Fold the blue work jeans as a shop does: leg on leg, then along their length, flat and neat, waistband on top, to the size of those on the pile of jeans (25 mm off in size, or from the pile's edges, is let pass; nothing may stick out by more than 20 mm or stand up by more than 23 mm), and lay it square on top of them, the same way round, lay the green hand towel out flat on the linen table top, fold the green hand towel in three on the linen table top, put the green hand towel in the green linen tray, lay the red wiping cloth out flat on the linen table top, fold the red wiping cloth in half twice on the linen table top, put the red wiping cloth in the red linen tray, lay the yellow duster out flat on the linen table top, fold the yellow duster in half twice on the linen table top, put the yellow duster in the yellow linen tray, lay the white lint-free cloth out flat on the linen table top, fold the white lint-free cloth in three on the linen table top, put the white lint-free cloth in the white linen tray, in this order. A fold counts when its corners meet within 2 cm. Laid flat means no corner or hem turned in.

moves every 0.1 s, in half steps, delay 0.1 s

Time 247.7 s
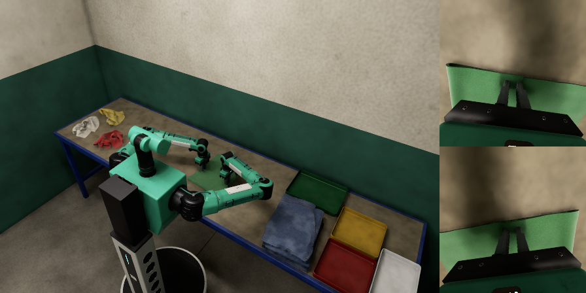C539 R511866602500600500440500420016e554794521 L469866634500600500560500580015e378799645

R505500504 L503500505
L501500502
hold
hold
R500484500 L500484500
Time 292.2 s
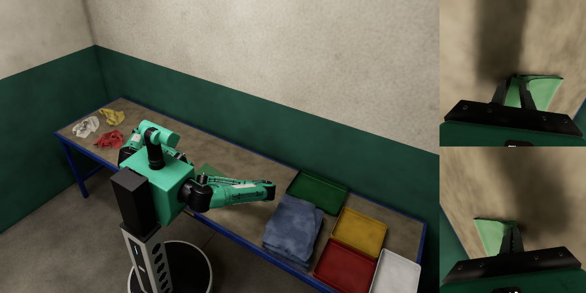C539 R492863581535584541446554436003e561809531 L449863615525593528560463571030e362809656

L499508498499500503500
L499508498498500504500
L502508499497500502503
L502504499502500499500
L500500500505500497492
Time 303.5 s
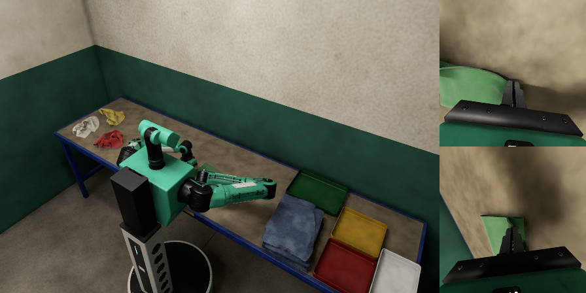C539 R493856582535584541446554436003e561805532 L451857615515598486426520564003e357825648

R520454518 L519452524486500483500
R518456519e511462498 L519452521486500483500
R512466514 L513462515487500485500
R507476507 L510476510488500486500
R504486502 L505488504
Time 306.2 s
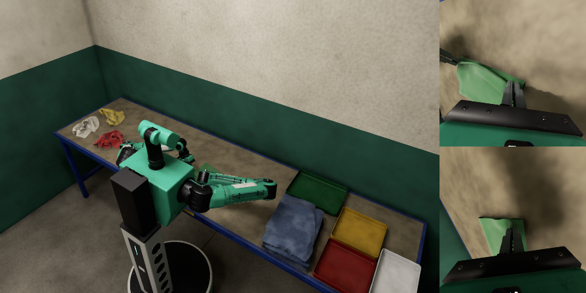C539 R494858584535585540445553435003e562805530 L453858618533589470432545558003e344827643

R514442513493500507500 L514434513499500513500
R517444517491500508500 L518436519495500511500
R522446521490502510500 L521440524494500509500e548468523
R523448526488500511500 L524440527491500508500
R523450526488500511500 L525444529491500508500
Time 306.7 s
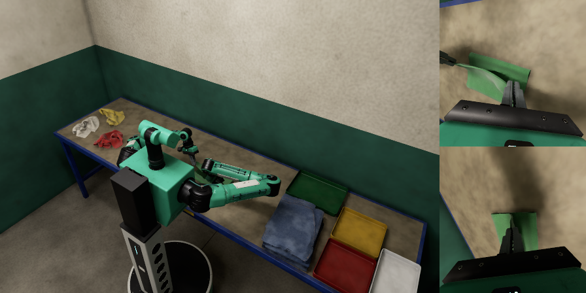C539 R499844588529590533442544432003e566794528 L457841623523592468427538558003e357820650

R525454529488500511500 L527448532491500508500
R528460534486500512500 L533456538491500508500
R532468539486500512500 L537466543493500507500
R536474541488500511500 L538472544492500506500e546458517
R537478543488500511500 L539474546490500507500e544452518
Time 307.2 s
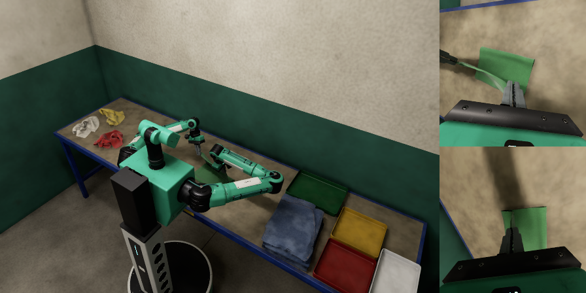C539 R506833597519596521438528427003e568787527 L465829633515591461425537555003e370813654

R536480541488500511500e497484509 L539474549491500508500e551454514
R536482541486500512500 L540478548493500507500e551452511
R537488543486500512500 L541488549495500506500e552460505
R535498544486500512500 L542498551495500506500e559476498
R536504545488500511500 L541506549492500506500e561478497
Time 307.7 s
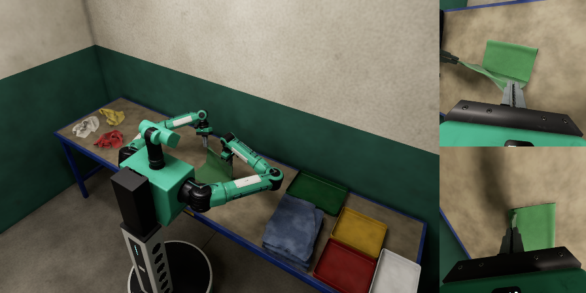C539 R516829609508599509436512424003e567783530 L476823646509588453422536552003e383801658

R538508544488500511500 L541508549492500506500e561466497
R538510544488502511500 L541510549495498506500e565466492
R537510543488500511500 L541512549496498505500
R536518541488500511500 L539522546496500505500
R532524539491500508500 L537530543498500504500
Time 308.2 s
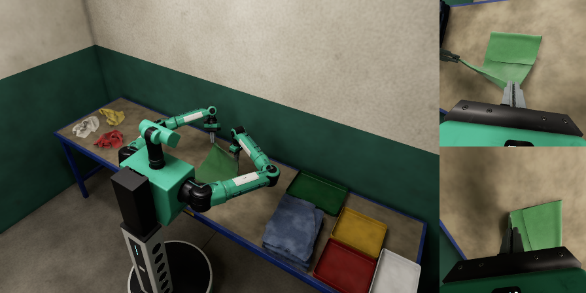C539 R527831622497600496435495424003e563784537 L488826661504584447420535549003e400793656

R527522532492500506500 L531526534499500503500
R518514522495500503500 L519518524498500501500
R507506510 L507508510
R501500502500500500500
L499498498
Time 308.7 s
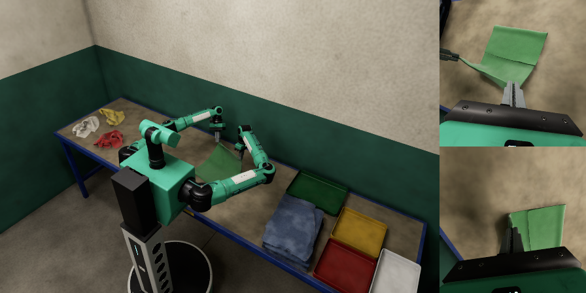C539 R533836629491599489436486425003e559787544 L495832669502583444419534548003e414791651

hold
hold
hold
hold
R498498497
hold
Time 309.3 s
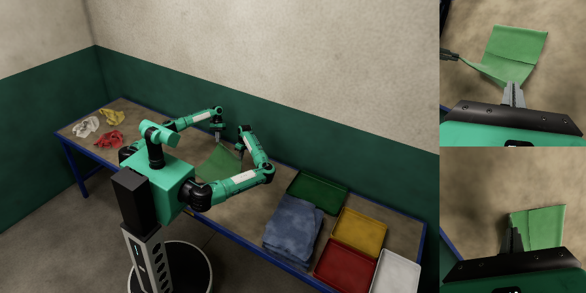C539 R533836629491599489436486424003e559787544 L495832669502583444419534548003e414791651

R495504493502500499500 L493504493502500499500
R489512488505500497500 L486514483503500498500
R481516476507500493500 L476520473505500497500
R473514468510500490500 L468518464505500494500
R468508461512500489500 L463508457507500493500e430524519
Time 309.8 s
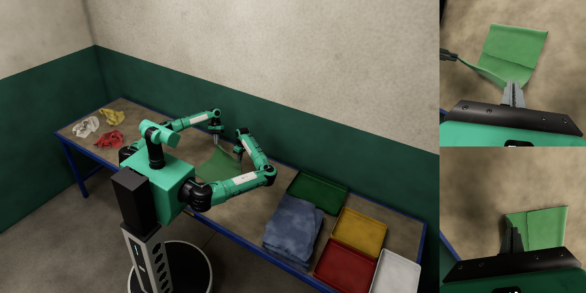C539 R531839626495600493436492424003e560788541 L492835665504585447420534549003e408795653

R467502460514500488500e517500469 L461502454509500492500e429518517
R466498458514500488500 L461498451509500492500e435516511
R465496461512500489500 L461498454507500493500e441516507
R465500461512500489500 L461500454507500493500e446514506
R467502459514500488500 L461502454507500493500
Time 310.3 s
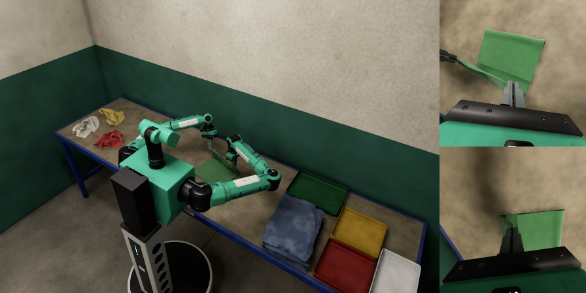C539 R522840615506600506436508424003e565788532 L482836653510588454423536552003e388800657

R467502460514500488500 L461504454507500493500
R466506458514500488500 L462508456507500493500
R465510461514500488500 L463510457508500494500
R465510461514500488500 L463512457507500495500
R467510460512500489500 L465512456505500494500
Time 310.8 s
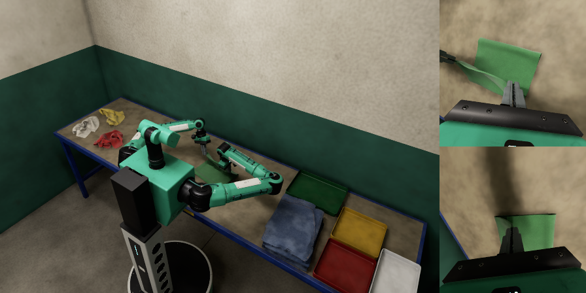C539 R513842605517597519437526426003e567789527 L472839641516591461425536555003e373804658

R467512459514500488500 L462512456507500493500
R468514461514500488500 L463516457507500493500
R469520463512500489500 L464524459505500489500
R472524466510500490500 L468530461504500488500
R472528466509500492500 L469532463502500489500e453514489
